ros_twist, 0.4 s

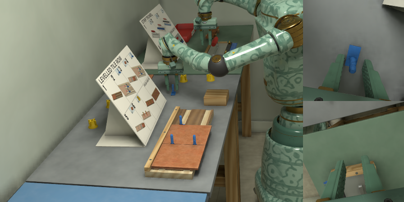R 400 -231 147, 0 0 -100, 97 -26 0, 26. L 589 47 32, 0 0 -100, 99 -13 0, 30. Base. Camera 602 2054 799, 4 -92 -38, -99 0 -10

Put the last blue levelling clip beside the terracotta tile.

right_twist: {linear: {x: 0.000, y: 0.000, z: 0.000}, angular: {x: 0.00, y: 0.00, z: 0.00}}
right_gripper: {position: 0.026}
left_twist: {linear: {x: 0.000, y: 0.000, z: 0.000}, angular: {x: 0.00, y: 0.00, z: 0.00}}
left_gripper: {position: 0.000}
cmd_vel: {linear: {x: 0.000, y: 0.000}, angular: {z: 0.000}}
